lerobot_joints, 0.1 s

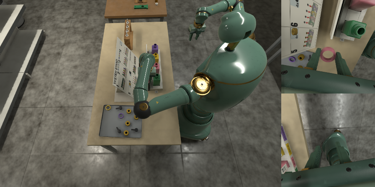R joints 104 58 -88 131 -121 115 -109, 371 -223 201, 0 0 -100, -58 -81 0, 40. L joints 106 72 -92 128 133 -114 49, 379 306 193, 0 1 -100, -71 -70 -1, 39. Torso joints 308. Base. Camera 6 709 1071, 34 -31 -89, -72 -70 -3
{"right_j1.pos": 104.2, "right_j2.pos": 57.8, "right_j3.pos": -87.5, "right_j4.pos": 131.2, "right_j5.pos": -120.8, "right_j6.pos": 114.7, "right_j7.pos": -108.9, "right_grip.pos": 36, "left_j1.pos": 106.2, "left_j2.pos": 71.7, "left_j3.pos": -91.7, "left_j4.pos": 128.4, "left_j5.pos": 133.0, "left_j6.pos": -114.4, "left_j7.pos": 49.1, "left_grip.pos": 35, "t1.pos": 307.9, "forward.pos": 0.0, "left.pos": 0.0, "turn_left.pos": 0.0}

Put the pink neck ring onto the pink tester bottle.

{"right_j1.pos": 104.4, "right_j2.pos": 57.9, "right_j3.pos": -87.4, "right_j4.pos": 131.3, "right_j5.pos": -120.6, "right_j6.pos": 114.9, "right_j7.pos": -108.9, "right_grip.pos": 36, "left_j1.pos": 108.0, "left_j2.pos": 62.6, "left_j3.pos": -93.0, "left_j4.pos": 126.2, "left_j5.pos": 133.3, "left_j6.pos": -112.4, "left_j7.pos": 54.8, "left_grip.pos": 31, "t1.pos": 307.0, "forward.pos": 0.1, "left.pos": 0.1, "turn_left.pos": 0.0}
